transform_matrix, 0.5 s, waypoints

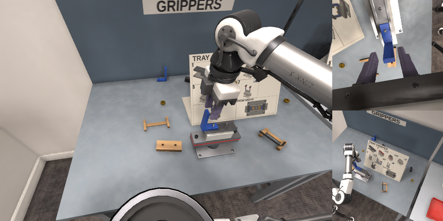R 549 -163 214, 0 0 -100, -100 -8 0, 38. Base. Camera 249 -5 549, 67 -5 -74, -7 -100 0
matrix: 0.076 -0.997 0.002 0.549 -0.997 -0.076 0.000 -0.163 0.000 -0.002 -1.000 0.214; gripper: 0.038
base: 0.000 0.000 0.000

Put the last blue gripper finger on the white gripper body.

matrix: 0.077 -0.997 0.001 0.549 -0.997 -0.077 -0.001 -0.164 0.001 -0.001 -1.000 0.286
